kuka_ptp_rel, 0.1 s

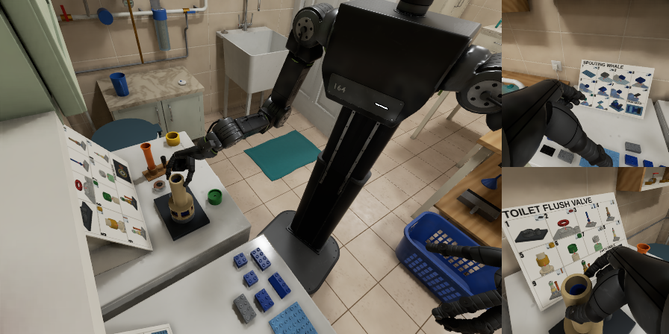R joints -2 12 -4 112 -21 -66 97, 527 -283 1044, 64 21 -73, 32 -95 1, 30, tips 13 8 105, 13 64 106, 6 37 53, -9 36 47, -19 35 43. L joints -6 70 15 131 66 -59 71, 464 282 1256, 21 -61 -77, -94 -34 1, 81, tips 13 10 103, 18 -89 104, 3 -90 105, -11 -90 102, -24 -88 86. Torso joints 938. Base. Camera 749 148 1581, -56 -42 -71, -67 74 9

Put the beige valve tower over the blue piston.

R: PTP_REL {A1 -0.45, A2 6.62, A3 -0.72, A4 -1.44, A5 10.70, A6 6.26, A7 -4.49}
R: GRIP(41.7)
R: SET_middle({middle_x 0.0, middle_y -0.2, middle_z 1.9})
R: SET_ring({ring_x 0.0, ring_y -0.7, ring_z 1.9})
R: SET_little({little_x 0.5, little_y -0.6, little_z 1.2})
L: PTP_REL {A1 0.08, A2 0.05, A3 -0.04, A4 -0.14, A5 0.13, A6 0.04, A7 -0.09}
